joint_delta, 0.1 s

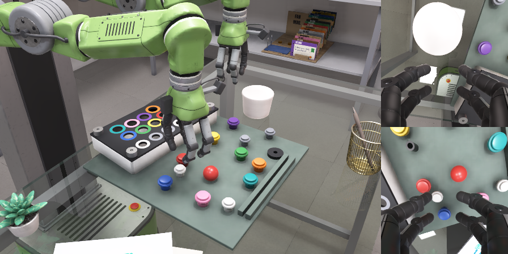R joints -12 4 77 18 44 -126 80, 558 -94 92, -2 -1 -100, 92 -39 -1, 35, tips 18 -26 147, 18 25 147, -18 25 147, -18 -25 147. L joints 4 -19 88 42 123 143 -142, 495 229 118, 0 0 -100, 16 -99 0, 40, tips 19 28 147, 18 -28 147, -18 -28 147, -18 28 147. Torso joints 647. Base. Camera 912 -600 551, -47 69 -55, 84 55 -2

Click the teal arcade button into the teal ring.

R490650389423457573672502t500499500i500501500m500501500r500499500 L501500500499500501499499i500500500m500501500r500500500
